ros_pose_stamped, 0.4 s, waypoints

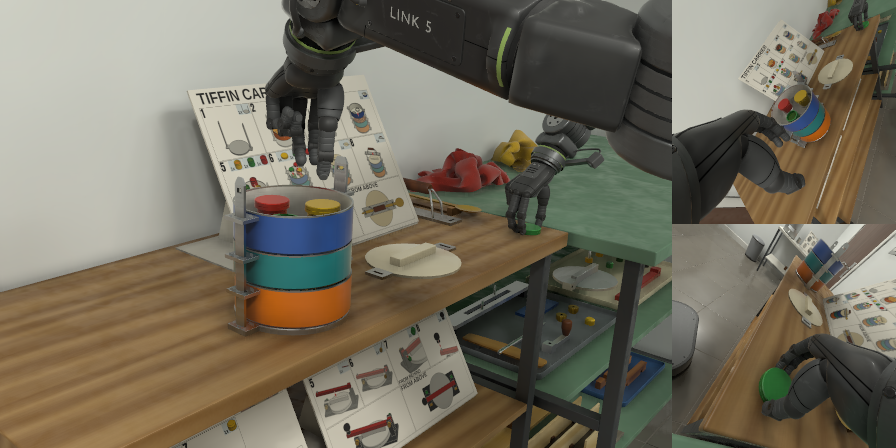R 280 -431 12, 1 1 -100, 66 75 2, 40, tips 12 7 104, 20 58 105, 6 60 105, -8 34 48, -18 34 44. L 531 232 254, 0 0 -100, -48 88 0, 46, tips 13 -10 105, 20 -69 105, 6 -69 105, -8 -34 56, -18 -33 50. Base. Camera 366 941 414, 19 -94 -29, -98 -21 3
right_pose: {position: {x: 0.2796, y: -0.4309, z: 0.0122}, orientation: {x: 0.355, y: 0.935, z: 0.008, w: 0.004}}
right_gripper: {position: 0.0400}
right_thumb: {thumb_x: 0.0121, thumb_y: 0.0065, thumb_z: 0.1045}
right_index: {index_x: 0.0202, index_y: 0.0583, index_z: 0.1051}
right_middle: {middle_x: 0.0057, middle_y: 0.0599, middle_z: 0.1048}
right_ring: {ring_x: -0.0081, ring_y: 0.0343, ring_z: 0.0484}
right_little: {little_x: -0.0178, little_y: 0.0337, little_z: 0.0435}
left_pose: {position: {x: 0.5310, y: 0.2317, z: 0.2544}, orientation: {x: 0.248, y: -0.969, z: -0.002, w: 0.000}}
left_gripper: {position: 0.0461}
left_thumb: {thumb_x: 0.0126, thumb_y: -0.0101, thumb_z: 0.1045}
left_index: {index_x: 0.0201, index_y: -0.0686, index_z: 0.1053}
left_middle: {middle_x: 0.0057, middle_y: -0.0688, middle_z: 0.1051}
left_ring: {ring_x: -0.0084, ring_y: -0.0342, ring_z: 0.0556}
left_little: {little_x: -0.0176, little_y: -0.0330, little_z: 0.0502}
base: {forward: 0.0000, left: 0.0000, turn_left: 0.000}

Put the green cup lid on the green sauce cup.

right_pose: {position: {x: 0.2801, y: -0.4305, z: 0.0211}, orientation: {x: 0.355, y: 0.935, z: 0.011, w: 0.004}}
right_gripper: {position: 0.0252}
right_thumb: {thumb_x: 0.0143, thumb_y: 0.0306, thumb_z: 0.1014}
right_index: {index_x: 0.0188, index_y: 0.0479, index_z: 0.1024}
right_middle: {middle_x: 0.0054, middle_y: 0.0514, middle_z: 0.1020}
right_ring: {ring_x: -0.0082, ring_y: 0.0349, ring_z: 0.0478}
right_little: {little_x: -0.0178, little_y: 0.0347, little_z: 0.0425}
left_pose: {position: {x: 0.5313, y: 0.2312, z: 0.2543}, orientation: {x: 0.248, y: -0.969, z: -0.002, w: 0.001}}
left_thumb: {thumb_x: 0.0125, thumb_y: -0.0103, thumb_z: 0.1045}
left_index: {index_x: 0.0201, index_y: -0.0688, index_z: 0.1053}
left_little: {little_x: -0.0174, little_y: -0.0331, little_z: 0.0503}
base: {forward: 0.0000, left: -0.0001, turn_left: 0.000}
